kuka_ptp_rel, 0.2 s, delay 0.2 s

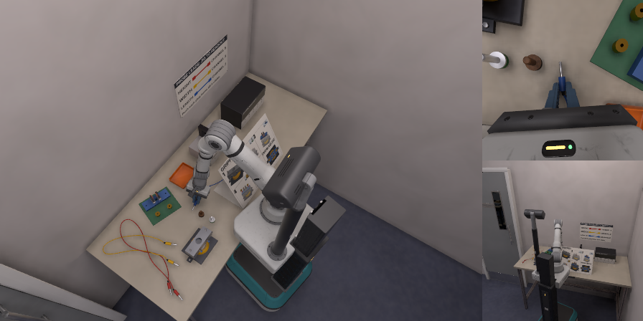R joints -23 39 130 69 18 -161, 407 221 21, -5 30 -95, 90 43 9, 13. Torso joints 614. Base. Camera -223 582 1592, 35 -38 -85, -70 -71 3

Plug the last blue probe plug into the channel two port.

PTP_REL {A1 0.00, A2 -3.27, A3 -0.03, A4 -7.44, A5 1.83, A6 7.95}
GRIP(0.0)
